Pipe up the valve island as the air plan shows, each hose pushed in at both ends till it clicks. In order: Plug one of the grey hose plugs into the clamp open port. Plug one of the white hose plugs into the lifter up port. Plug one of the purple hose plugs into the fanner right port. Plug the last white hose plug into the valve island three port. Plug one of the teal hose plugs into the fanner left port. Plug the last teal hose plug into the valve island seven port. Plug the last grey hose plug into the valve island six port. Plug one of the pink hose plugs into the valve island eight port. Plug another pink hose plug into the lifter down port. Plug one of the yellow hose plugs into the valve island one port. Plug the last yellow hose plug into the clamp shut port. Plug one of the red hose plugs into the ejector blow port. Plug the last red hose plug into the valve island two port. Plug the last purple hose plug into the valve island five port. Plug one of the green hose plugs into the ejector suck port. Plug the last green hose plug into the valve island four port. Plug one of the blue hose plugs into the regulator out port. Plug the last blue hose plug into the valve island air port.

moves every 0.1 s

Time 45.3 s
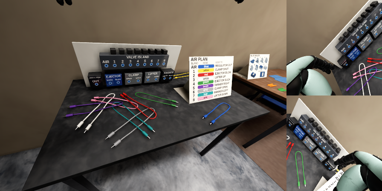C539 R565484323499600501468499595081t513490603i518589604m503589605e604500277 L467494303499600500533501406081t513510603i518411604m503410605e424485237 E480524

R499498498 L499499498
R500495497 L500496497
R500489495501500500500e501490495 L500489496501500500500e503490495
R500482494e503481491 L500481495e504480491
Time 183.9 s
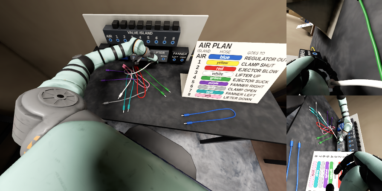C561 R601562269523594526428498569013t514522590i514558591m505536562e594488179 L513622385507590542401501515000t515467590i519460590m505462553e429574331 E530556

L500498499500501500500
L500499498501504502500t501492496
L500499498503509504500i498504497
L499498499500499499500t501491496i498505497
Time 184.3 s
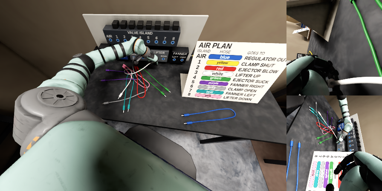C561 R601562269523594526428498569013t514522590i514558591m505536562e594488179 L513622385507590544402498521000t515467590i518459591m505462553e430573332 E530556

L499498500
Lt501491495i500507495
Li501507495
hold
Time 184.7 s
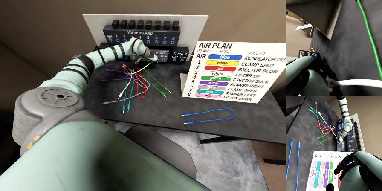C561 R601562269523594526428498569013t514522590i514558591m505536562e594488179 L513622385507590543401500517000t514467591i517459591m505462553e429574331 E530556

hold
L500498498501503502500
L500498498502507504500t502490495
L500499498503511505500
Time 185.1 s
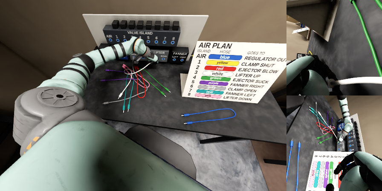C561 R601562269523594526428498569013t514522590i514558591m505536562e594488179 L513622385507589544403496524000t514467591i517459591m505462553e430573332 E530556

L500499498503514506500
L500498497503515507500
L499498497504515507500
L499499498504515507500
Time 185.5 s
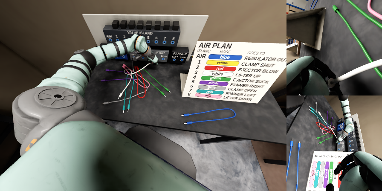C561 R601562269523594526428498569013t514522590i514558591m505536562e594488179 L513622384509588548412484545000t514466591i516459591m505462553e432570334 E530556

L500498498504515507500
L500498497504515508500
L500498497504515508500
L500498498504515507500
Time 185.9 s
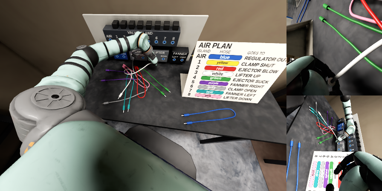C561 R601562269523594526428498569013t514522590i514558591m505536562e594488179 L513622384510586551428471563000t514466591i516459591m505462553e436567336 E530556

L499499498504515507500
L499499498504515507500
L500498498504514507500
L500498497503513506500
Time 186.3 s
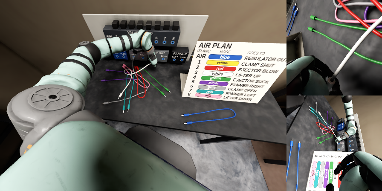C561 R601562269523594526428498569013t514522590i514558591m505536562e594488179 L514622383513584553447461575000t514466591i516459591m505462553e440564337 E530556

L499498498503512506500
L499498498502509505500
L499498498501506503500
L499499499501503502500
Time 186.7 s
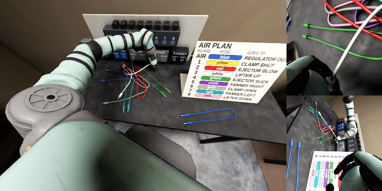C561 R601562269523594526428498569013t514522590i514558591m505536562e594488179 L513622383515583553459456580000t514466591i516459591m505462553e442562338 E530556

hold
hold
hold
L500498499500500499500m500500504
hold
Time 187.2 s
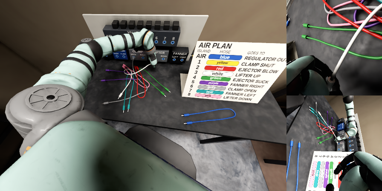C561 R601562269522594526428498569013t514522590i514558591m505536562e594488179 L514622383515583554460456580000t514466591i516459591m505462553e443561338 E530556

L499498499m500500504
Lm500500504
hold
Lm500501503
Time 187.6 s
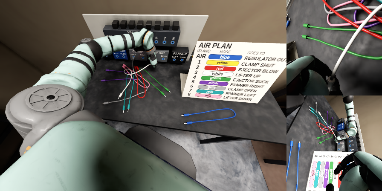C561 R601562269522594526428498569013t514522590i514558591m505536562e594488179 L513622383515583554459456580000t514466591i516458592m505462556e442561338 E530556

hold
Lm500502502
Lm500502501
Lm501502501
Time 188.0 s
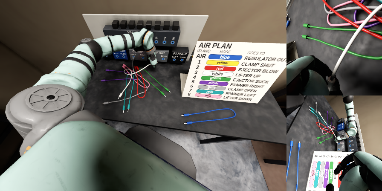C561 R601562269522594526428498569013t514522590i514558591m505536562e594488179 L513622383515583554459456580000t514466591i516458592m505464556e442561338 E530556

Lm501502501
hold
Lm500501503
Lt501491494m499500504
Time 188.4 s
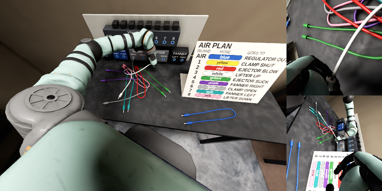C561 R601562269522594526428498569013t514522590i514558591m505536562e594488179 L513622383515583554459456580000t515466591i516458592m506465555e442561338 E530556

L499499499500499500500m498500505
L499499499501496500500
L499499499502492499500m499499505
L499499499503488498500m500499505
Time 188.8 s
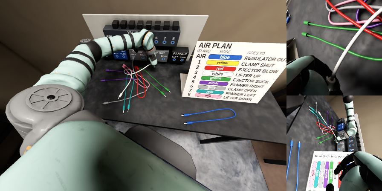C561 R601562269522594526428498569013t514522590i514558591m505536562e594488179 L513622383512582556454455576000t515466591i516458592m504465557e441562338 E530556

L499500500503485498500m501499505
L499500500503483498500
L499499500503483498500m501500504
L499499500503484498500m501500504
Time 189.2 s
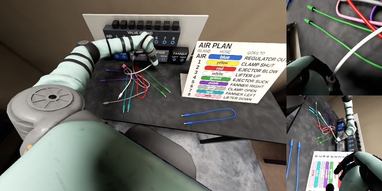C561 R601562269522594526428498569013t514522590i514558591m505536562e594488179 L513623384499579561435453560000t515466591i516458592m505465557e439563337 E530556

L500499501504484499500m501501503
L500499501504484499500
L500499500503484498500m500501502
L499500500503483498500
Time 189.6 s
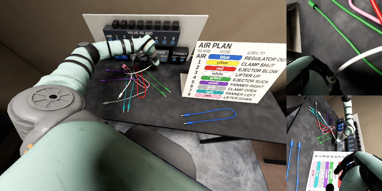C561 R601562269522594526428498569013t514522590i514558591m505536562e594488179 L512623384486576563422452540000t515466591i516458592m506465557e439564337 E530556

L499500501504483498500m499501503
L499499501504484498500m498501503
L499499500503484498500
L500500500503483498500m499500504
